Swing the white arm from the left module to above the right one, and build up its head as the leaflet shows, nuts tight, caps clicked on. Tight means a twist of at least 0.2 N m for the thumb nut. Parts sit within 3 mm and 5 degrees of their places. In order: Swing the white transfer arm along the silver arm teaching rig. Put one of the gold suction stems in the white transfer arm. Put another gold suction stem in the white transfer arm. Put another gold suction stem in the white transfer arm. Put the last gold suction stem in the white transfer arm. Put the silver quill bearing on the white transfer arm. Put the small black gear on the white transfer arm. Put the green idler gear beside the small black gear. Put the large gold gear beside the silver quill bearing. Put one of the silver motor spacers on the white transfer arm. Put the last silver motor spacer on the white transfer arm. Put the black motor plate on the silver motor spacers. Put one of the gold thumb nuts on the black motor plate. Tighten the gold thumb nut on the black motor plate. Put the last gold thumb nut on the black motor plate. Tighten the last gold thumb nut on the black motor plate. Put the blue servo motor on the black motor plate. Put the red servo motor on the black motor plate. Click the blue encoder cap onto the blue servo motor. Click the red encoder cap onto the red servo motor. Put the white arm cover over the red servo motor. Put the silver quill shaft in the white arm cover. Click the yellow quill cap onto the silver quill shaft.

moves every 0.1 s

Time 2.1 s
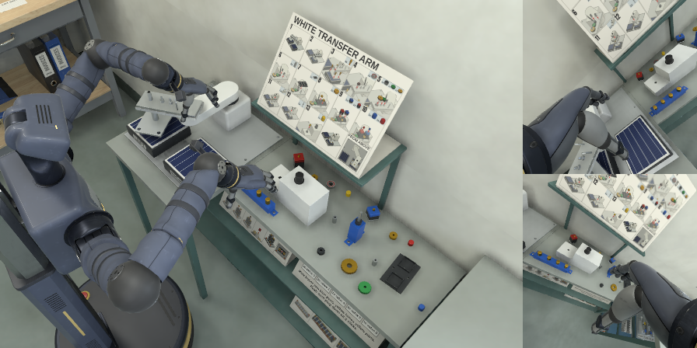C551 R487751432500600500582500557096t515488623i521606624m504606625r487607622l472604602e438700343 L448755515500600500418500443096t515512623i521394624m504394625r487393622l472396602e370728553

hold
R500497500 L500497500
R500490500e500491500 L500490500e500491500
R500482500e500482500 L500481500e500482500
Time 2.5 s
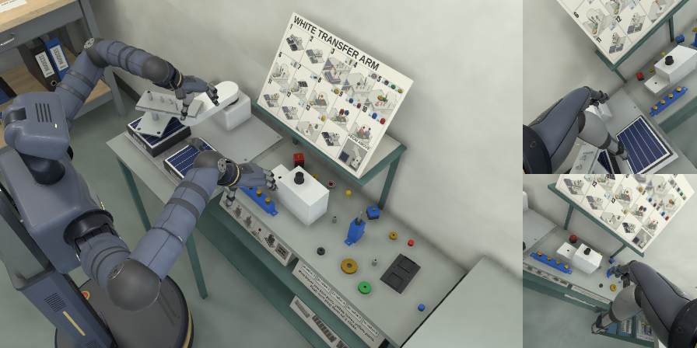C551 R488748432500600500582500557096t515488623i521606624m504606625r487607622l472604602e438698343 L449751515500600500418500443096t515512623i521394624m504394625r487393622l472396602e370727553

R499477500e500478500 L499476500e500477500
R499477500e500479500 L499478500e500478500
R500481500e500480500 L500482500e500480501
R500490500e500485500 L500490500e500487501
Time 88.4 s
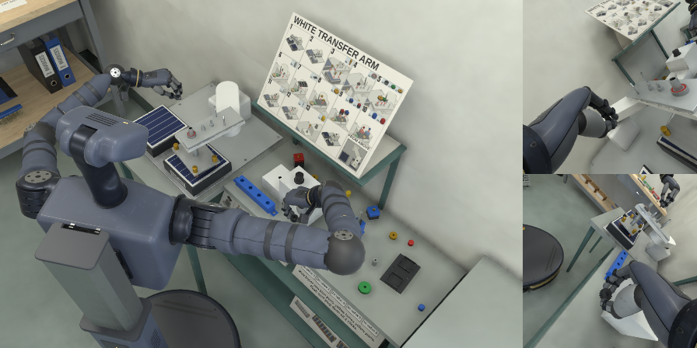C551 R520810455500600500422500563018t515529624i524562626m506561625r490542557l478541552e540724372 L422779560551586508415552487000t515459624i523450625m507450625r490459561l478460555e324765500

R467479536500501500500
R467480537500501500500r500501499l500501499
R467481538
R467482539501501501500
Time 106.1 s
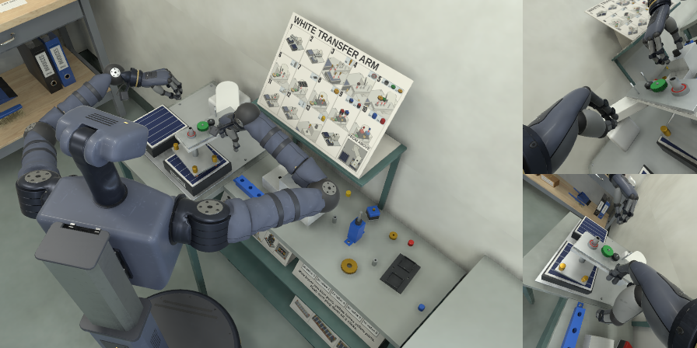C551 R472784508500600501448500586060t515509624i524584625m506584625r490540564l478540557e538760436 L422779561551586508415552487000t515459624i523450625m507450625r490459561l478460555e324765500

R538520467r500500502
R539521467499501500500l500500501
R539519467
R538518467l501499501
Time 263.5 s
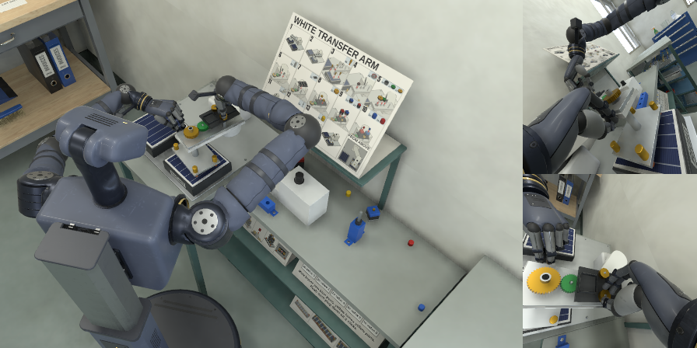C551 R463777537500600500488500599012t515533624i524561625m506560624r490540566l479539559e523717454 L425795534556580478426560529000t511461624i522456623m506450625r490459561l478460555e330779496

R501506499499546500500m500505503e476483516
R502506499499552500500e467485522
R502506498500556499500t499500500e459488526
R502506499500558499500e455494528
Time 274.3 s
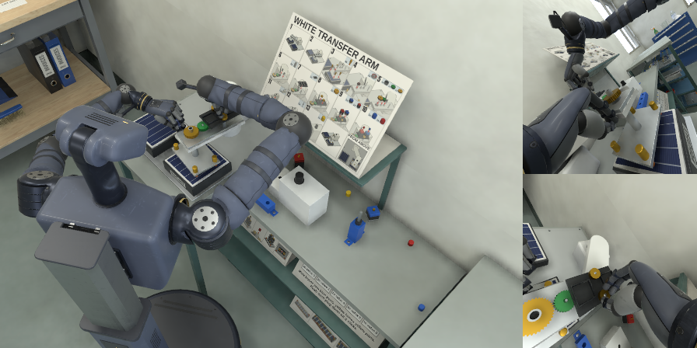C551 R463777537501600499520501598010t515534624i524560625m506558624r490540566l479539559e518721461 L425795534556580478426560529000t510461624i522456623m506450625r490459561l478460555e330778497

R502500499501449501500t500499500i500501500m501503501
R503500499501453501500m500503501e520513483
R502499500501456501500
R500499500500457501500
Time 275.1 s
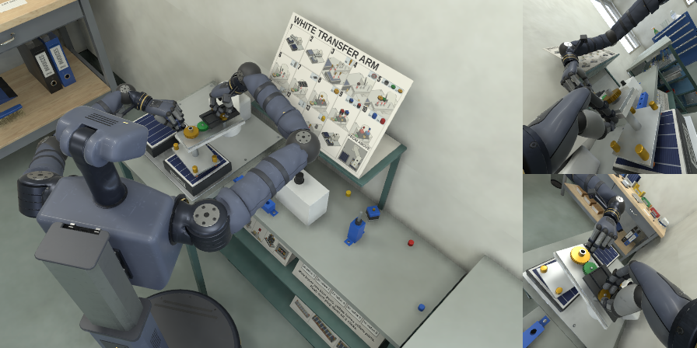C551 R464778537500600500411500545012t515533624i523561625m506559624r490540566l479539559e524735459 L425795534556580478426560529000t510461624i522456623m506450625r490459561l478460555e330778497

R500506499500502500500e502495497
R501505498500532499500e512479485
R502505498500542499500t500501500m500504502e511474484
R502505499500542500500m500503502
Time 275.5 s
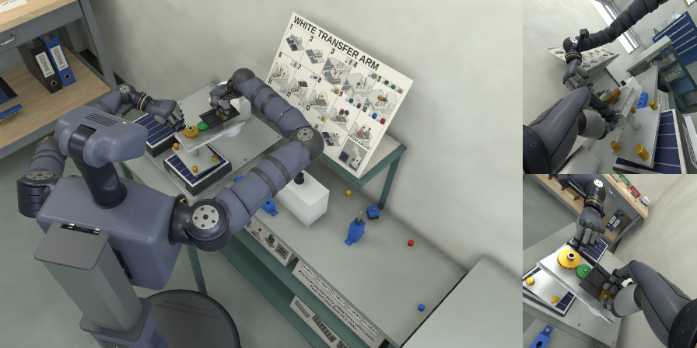C551 R463778537500600500436500577013t514533624i523561625m506560624r490540566l479539559e526729455 L425795534556580478426560529000t510461624i522456623m506450625r490459561l478460555e330778497

R503506500500542500500m500503502
R503506500500542500500m500502503e493476500
R503506499500542499500t501500501e486476506
R503506499499544499500m500502503e481480512
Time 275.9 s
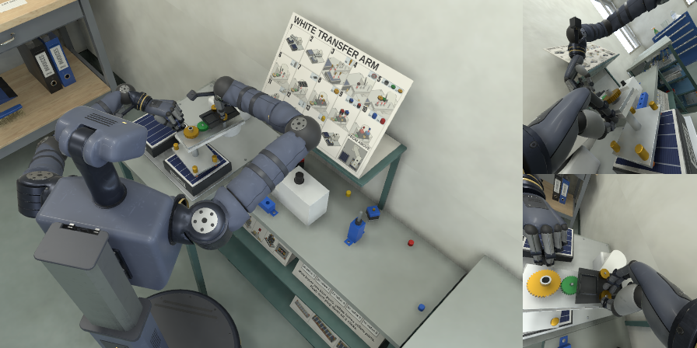C551 R462777537500600501491499600013t515533625i523561625m507562625r490540566l479539559e524719455 L425795534556580478426560529000t510461624i522456623m506450625r490459561l478460555e330778497

R504507499499550499500m500502502e473484519
R504506499499556499500e464488526
R502504499500559499500t500500499m500499500e457490529
R501504500501560499500m499497499e453494529
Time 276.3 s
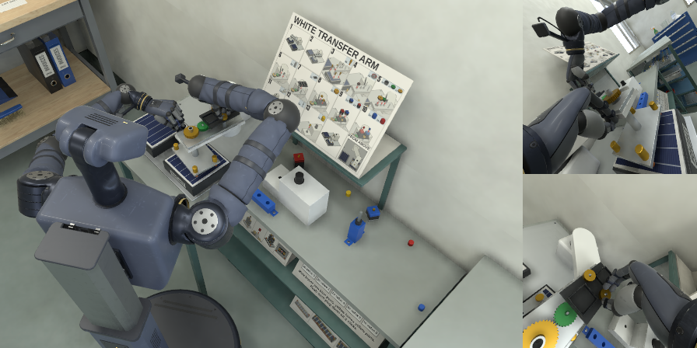C551 R463778537499600500566501575016t513532624i524561625m507565628r490540566l479539559e510713465 L425795534556580478426560529000t510461624i522457623m506450625r490459561l478460555e330778497

R501504500500560499500m499496498e452502528
R502503499500555499500m499495498e456507524
R501503499500535499500t503501500m500495498
Rm500494498
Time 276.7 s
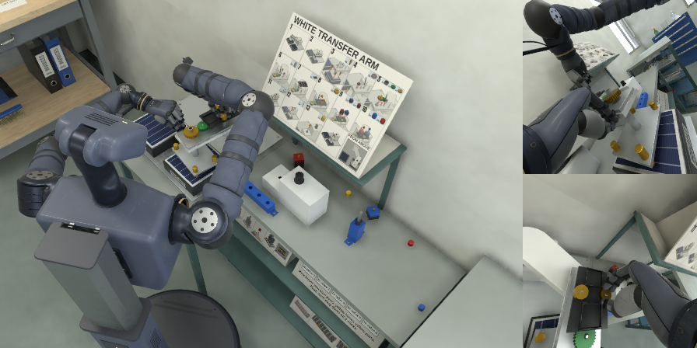C551 R463778537499600500598501521016t514532624i524560625m506564627r490540566l479539559e494715474 L425795534556580478426560529000t510461624i522456623m506450625r490459561l478460555e330778497

R501503498500503499500
Rt502502500m500493497
Ri500500501
R501503499500496499500t501497500i500506501m500499498
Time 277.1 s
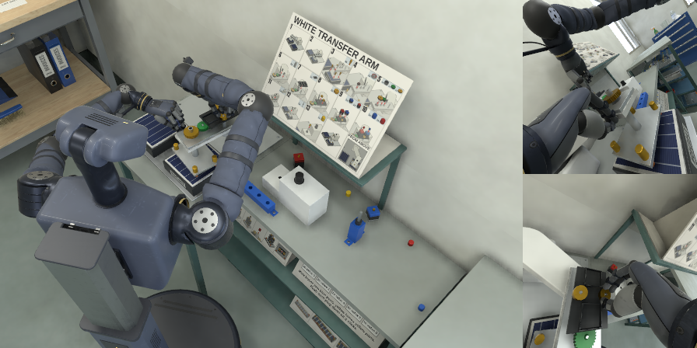C551 R464778537500600500598500521015t516532624i524561625m506563626r490540566l479539559e493715474 L425795534556580478426560529000t510461624i522456623m506450625r490459561l478460555e330778497

R501500499500478500500t501492500i500511501m500504498
R501497500500458500500t500491500i500512500m500505498
R501496500501448500500i500508500m501505499e541492476
R501497499501445500500t499498500i500500499m500504501e543497473
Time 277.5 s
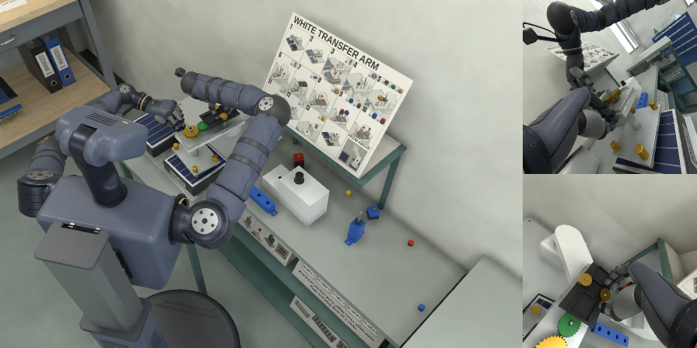C551 R463778537500600499568500573032t516523624i524573626m507568624r490540566l479539559e504713468 L425795534556580478426560529000t510461624i522456623m506450625r490459561l478460555e330778497

R501499499500445500500t499501500i500497500
R501499499500446501500e540511473
R501499500501449501500
R501499500501452501500e525511481
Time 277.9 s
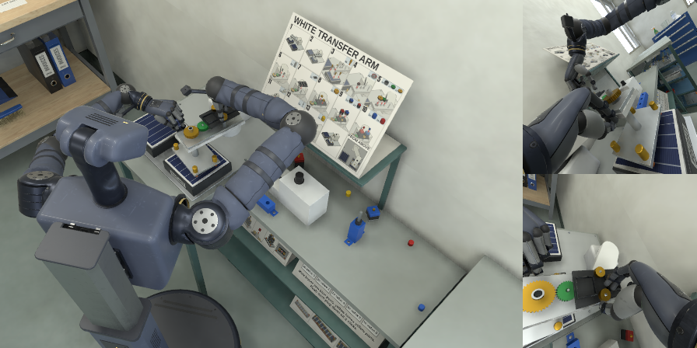C551 R463778537501600499498501600030t515524624i524570626m506570625r490540566l479539559e520717457 L425795534556580478426560529000t510461624i522456623m506450625r490459561l478460555e330778497

R501500500501456501500
R501499500501459501500
R501499500501461501500
R501501500501460500500e505537505
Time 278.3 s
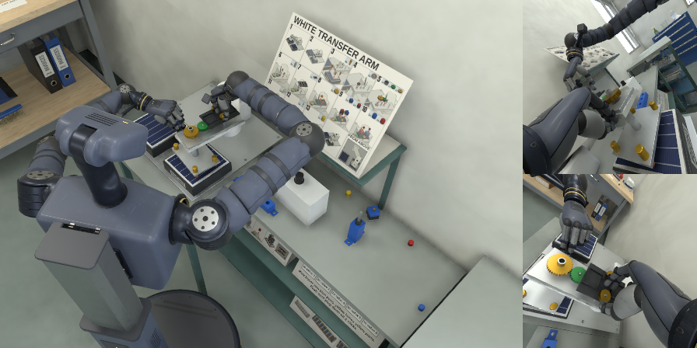C551 R463777537500600500441500581030t515524624i524570626m506570625r490540566l479539559e526724454 L425795534556580478426560529000t510461624i522456623m506450625r490459561l478460555e330778497

R501504500500458500500e498547512
R502506500500463500500e493543513
R501504500500479501500e494525508
R500503499500493500500t500505500i500494500m500496501
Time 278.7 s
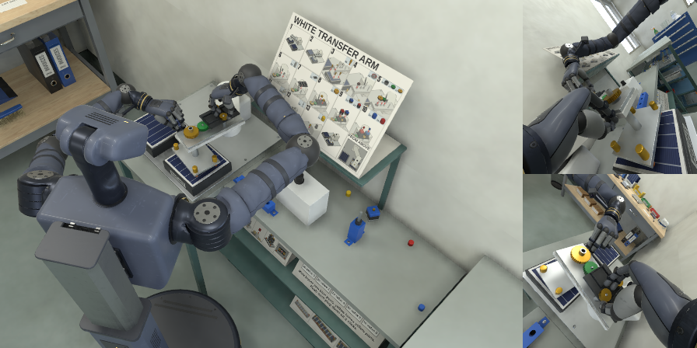C551 R464779537500600500413500550030t515524624i524569626m506570625r490540566l479539559e524740459 L425795534556580478426560529000t510461624i522456623m506450625r490459561l478460555e330778497

Rm500496500
Rt500505500i500493500m500495500
Rt500499500i500493500m500494500
Ri500493499
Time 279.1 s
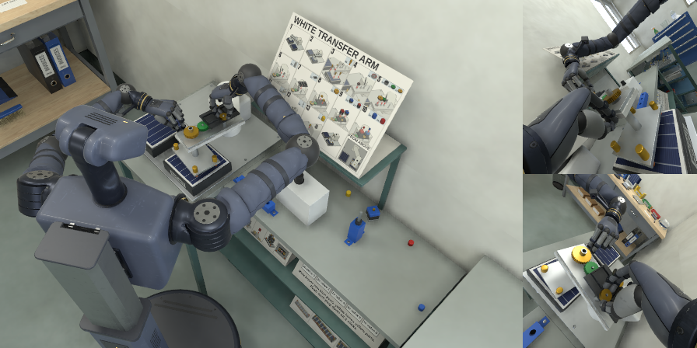C551 R463779537500600500413500549022t515526625i524562626m506563626r490540566l479539559e524740459 L425795534556580478426560529000t510461624i522456623m506450625r490459561l478460555e330778497

Ri500492500m500499500
Rt501514497i499494498m500496498r500500499l500500499
R502502499t503529490i498489495m500489494r500500497l500500498
Rt505540482i496482491m499483491l500500497
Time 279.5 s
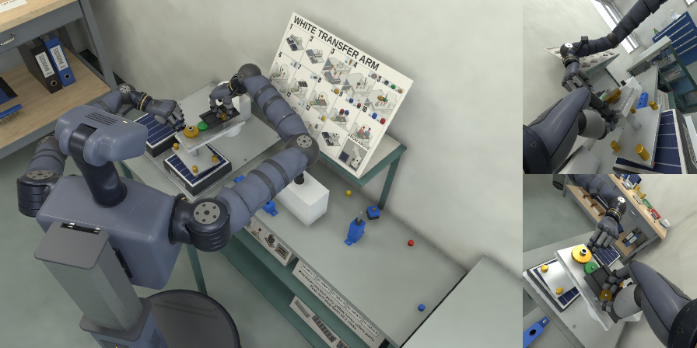C551 R463779537500600500413500549014t515531623i524560625m506562625r490540564l479539558e524740459 L425795534556580478426560529000t510461624i522456623m506450625r490459561l478460555e330778497

Rt504536484m499484492r500500497
R501505499500507499500t504527488i497486494m499485493r500500497l501500498
R501508500500524499500t504528487m500485493r500500497l501501498
R502510500500537499500t505529486i497486494r500500497l501501498
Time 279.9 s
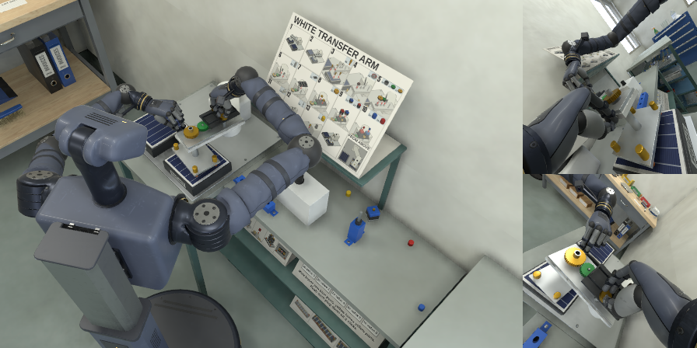C551 R463778537500600500426500568008t512535622i524555624m506561625r490540561l479540555e526739457 L425795534556580478426560529000t510461624i522457623m506450625r490459561l478460555e330778497

R503510500500542500500t507530486i497486494m499484492r500500497l500500498
R503510500500543500500l500500498e502484496
R504510500499544499500r500501497l500500498e496483502
R504510500499545500500e489486509
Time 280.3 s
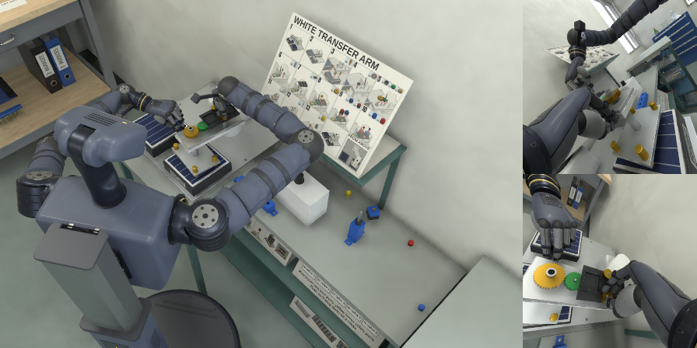C551 R462779537500600501479499598006t507536622i523553624m504562624r490541558l479540552e527732456 L424795534556580478426561529000t510461624i522456623m506450625r490459561l478460555e330778497

R505510499499546500500e485492514
R505508499499539500500t512528488i497490495m501484494l500501499e484494515
R506503499499518499500t512517494i499498498m501490496r500500502l500500501
R506500498499500499500t510498501i501510501m501500500r500499504l500499505
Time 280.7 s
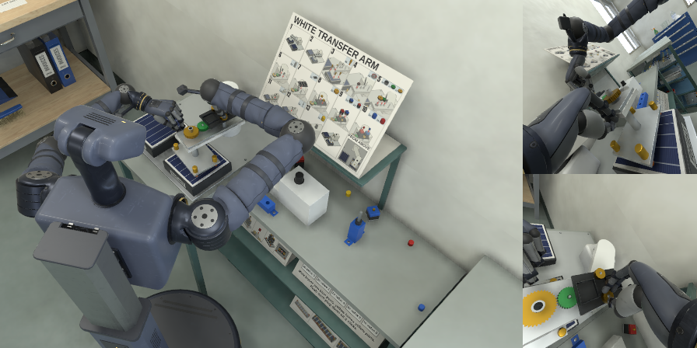C551 R462779537500600501517499599005t504538621i524553623m506564624r490541558l479540553e521728460 L424795534556580478426561529000t510461624i522455623m506450625r490459561l478460555e330778496

R506499498499495500500t510487503i501515502m501505501r500499508
R506499499499491500500t509485503i501517502m500506501
R502499499499475500500t506485503i499513502l500500502
R500497500500460500500t503494501i499504501m500502501r500500502l500500502
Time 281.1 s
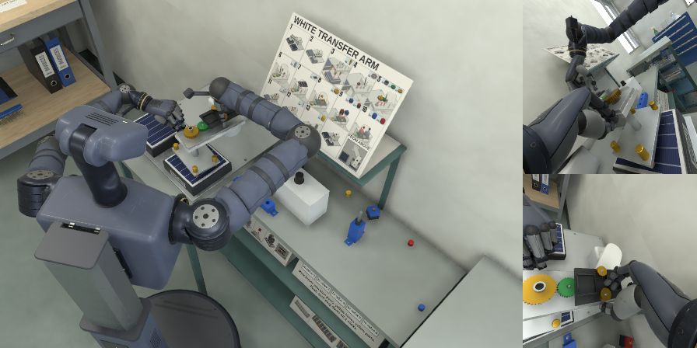C551 R464778536501600499490501599033t516523625i524571625m506570625r490540565l478539557e524729457 L425795534556580478426560529000t510461624i522456623m506450625r490459561l478460555e330778497

R500497500500455501500t501500500
R500498500501456501500t499502500l500500502
R500500500501457501500
R500503500500457501500
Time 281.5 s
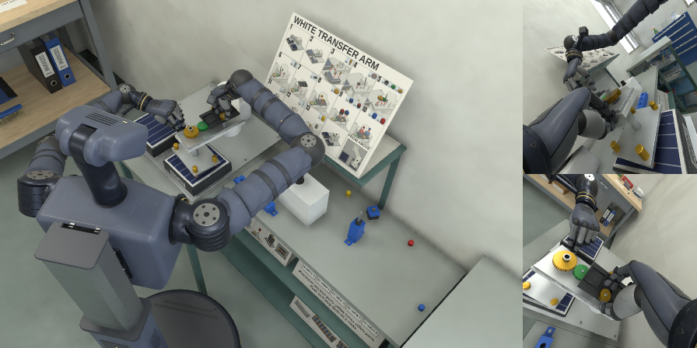C551 R464778537500600500432501573031t515524625i523570626m506570625r490540566l478539560e527735455 L425795534556580478426560529000t510461624i522456623m506450625r490459561l478460555e330778497

R500504500500460501500l501500500e489523514
R500504500501475500500
R501503499t500506500i500494500m500495500
hold
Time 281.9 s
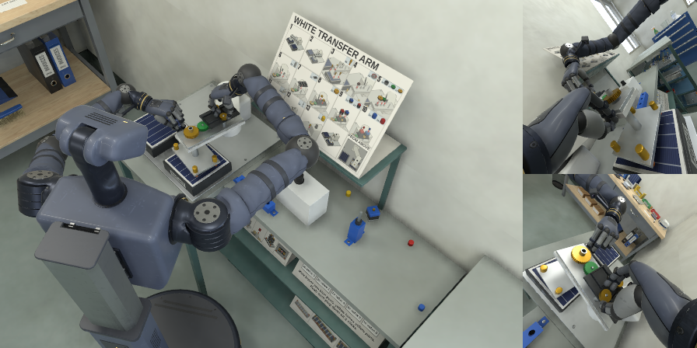C551 R463779537500600501413500550026t515526625i524568626m506567625r490540566l479539559e524742459 L425795534556580478426560529000t510461624i522456623m506450625r490459561l478460555e330778497

Rt500506500i500493500m500495500
Rt500500499i500493500m500495500
Ri500493500m500495500
Rt500502499i500497499m500499499
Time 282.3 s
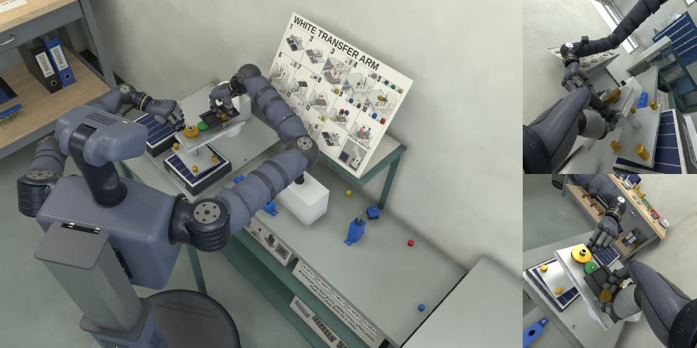C551 R463779537500600501413500550021t515526624i524561627m506563626r490540566l479539559e524742459 L425795534556580478426560529000t510461624i522456623m506450625r490459561l478460555e330778497

Rt501519495i499493497m500494497r500501499l500500499
Rt503532489i498487494m499488494r500500497l500500497
R501502499500504500500t505539483i497482492m499483492
R501505500500519500500t505535485r500500497l501500497
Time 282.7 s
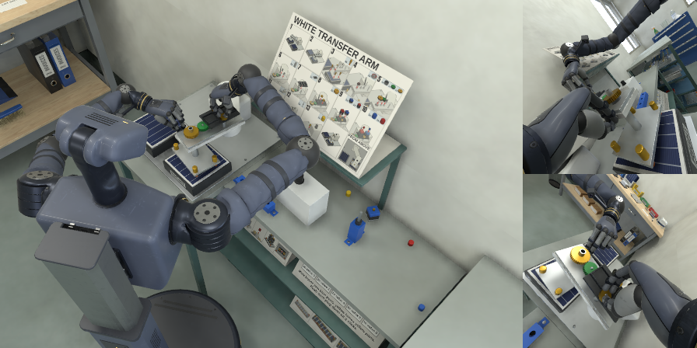C551 R463778537500600500416500554009t514536623i524557624m506562625r491540563l479539557e525741459 L425795534556580478426560529000t510461624i522456623m506450625r490459561l478460555e330778497

R501509500499535499500t505528487i497487495m499485493r500500497
R501510500499542500500t506529486m499484492l500500498
R503510500500543500500t509530486i497488495r499500497l500500498
R504510501500544500500t512530486i497489495l500500498
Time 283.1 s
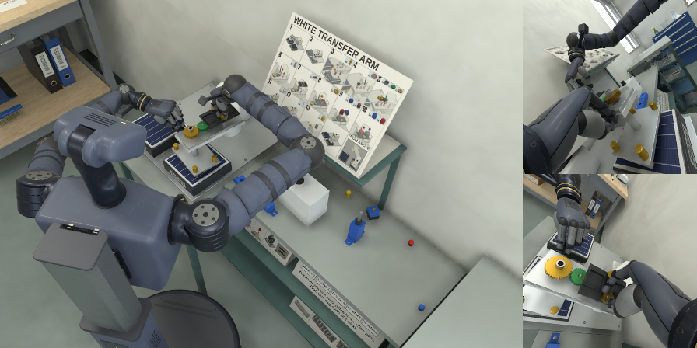C551 R462779536500600501460499592005t503537621i523552623m507563624r490540560l479539554e527737455 L424795534556580478426560529000t510461624i522456623m506450625r490459561l478460555e330778496

R506509501499541500500t513525490i498493497m499485495r500501497l500501498e494488505
R507508501499526500500t515519493i498497498m499488496r500501498
Rt515513497i499500500m499490498r500502499l500501499
Rt516507499i500503501m498493499l500501500
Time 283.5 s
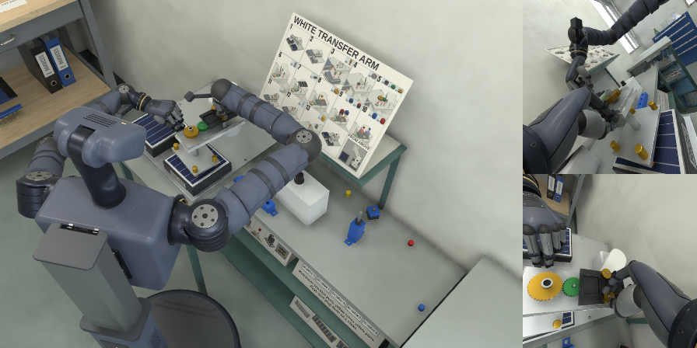C551 R462779537499600502488498599004t500538620i523550622m508563623r490541558l478541552e526733457 L424795534556580478426561529000t510461624i522456623m506450625r490459561l478460555e330778497

Rt515502501i500505502m498495500r500501501l500500501
Rt514499502i500507502m499496501r500500503l501499502
R507509501r500499503l501499503e500517502
Rt509500501r500499503e500533504
